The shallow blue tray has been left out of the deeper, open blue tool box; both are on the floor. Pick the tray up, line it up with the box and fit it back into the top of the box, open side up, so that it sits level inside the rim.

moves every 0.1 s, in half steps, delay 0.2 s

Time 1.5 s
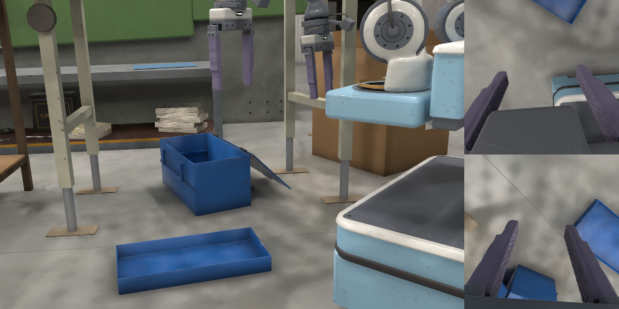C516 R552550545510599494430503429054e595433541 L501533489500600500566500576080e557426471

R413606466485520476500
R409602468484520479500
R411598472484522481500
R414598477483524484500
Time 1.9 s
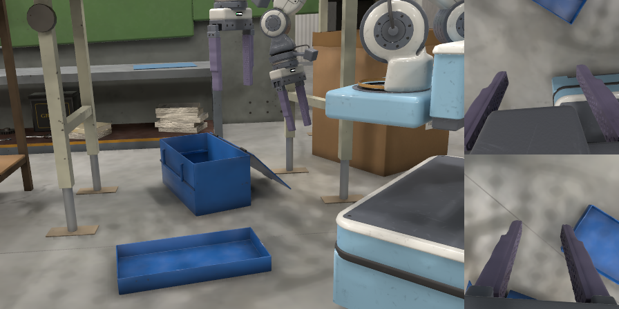C516 R538568538523596484423508436045e571451543 L501533489500600500566500576080e557426471

R417598487478530489500
R418596498471538492500
R424584510468544499500
R438568523468546503500
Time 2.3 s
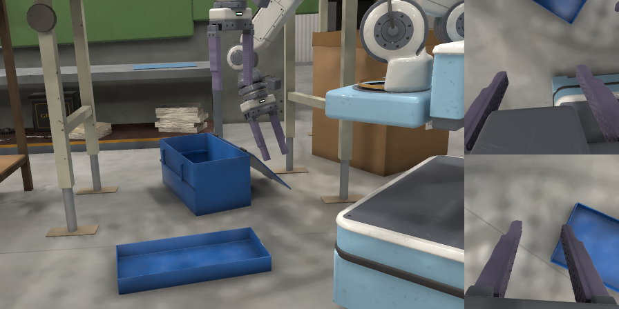C516 R523585534530591471416511446045e556475546 L501533489500600500566500576080e557426471

R453546527471540506500
R468526526479530507500
R481512519487518505500
hold
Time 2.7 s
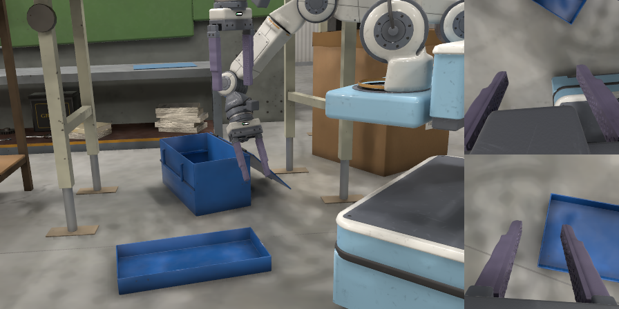C516 R513597536521584449406504467045e552494555 L501533489500600500566500576080e557426471

hold
hold
R498500501501502502500
hold
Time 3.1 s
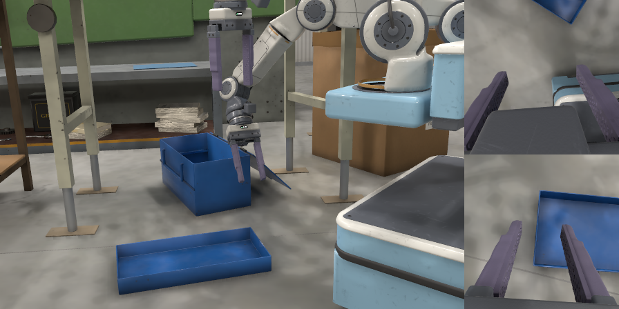C516 R510599538515581443403500474045e552498559 L501533489500600500566500576080e557426471

hold
hold
hold
R502508499e500510500 L500508500e500508500
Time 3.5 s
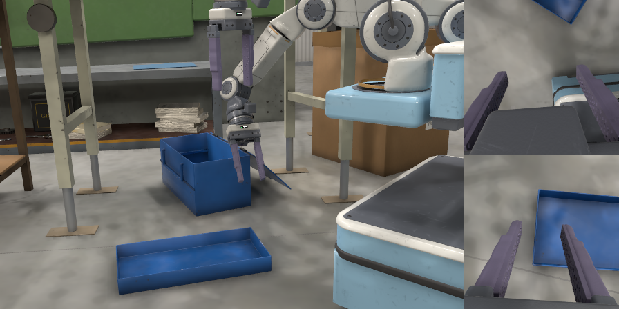C516 R510599539514581443403500475045e553497559 L501533489500600500566500576080e557426471

R502522499e500524500 L500522500e500522500
R500540500e500542500 L500540500e500538500
R500554500e500556500 L500556500e496550502
R500564500e498566501 L500566500e492556502
R500562500e500562500 L500562500e496556502
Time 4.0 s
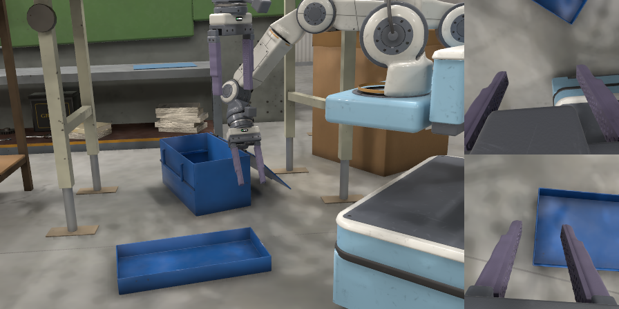C516 R510601539514581443403500475045e553500559 L501536489500600500566500576080e556429471

R500560500e500560500 L500558500e498556501
R500554500e500556500 L500554500e500554500
R500552500e500554500 L500552500e502554499
R500554500e500556500 L500554500e500554500
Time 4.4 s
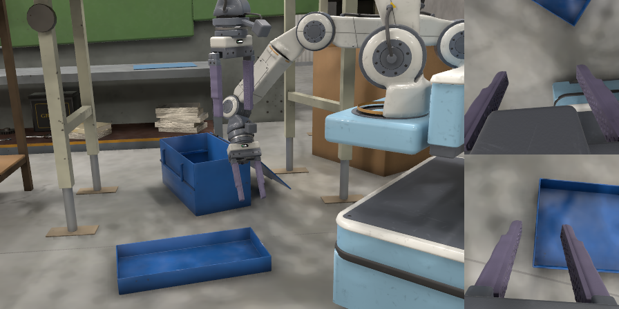C516 R510612539514581443403500475045e552511559 L501547489500600500566500576080e556438471

R500554500e500556500 L500554500e500554500
R500554500e500556500 L500554500e500554500
R500548500e500550500 L502548499e504554498
R500536500e502540499 L500538500e510550497
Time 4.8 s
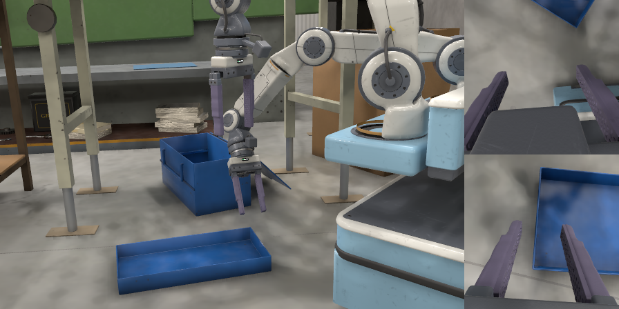C516 R510621539514581443403500475045e552520559 L501555489500600500566500576080e556448471

L500520500
hold
R500502500
hold
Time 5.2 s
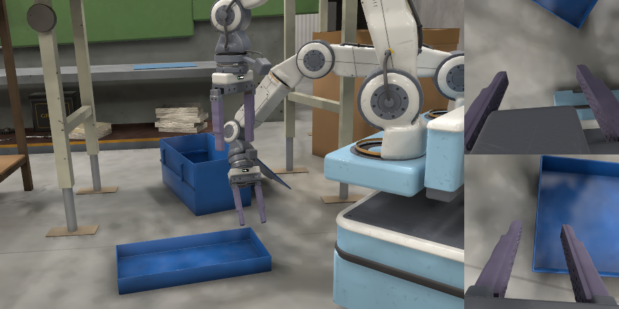C516 R510628539514581443403500475045e553527559 L501563489500600500566500576080e557456471

hold
hold
R503510496500500500495
R507520492500500500486
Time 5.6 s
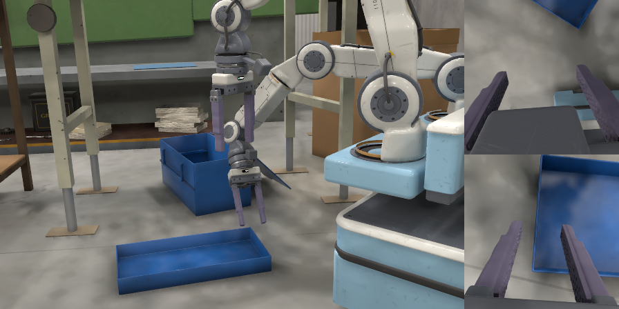C516 R510629539514581443403500475045e553527559 L501563489500600500566500576080e557456471

R511536486499498498500
R511546483499498498494
R508552485
R506550490500500500497
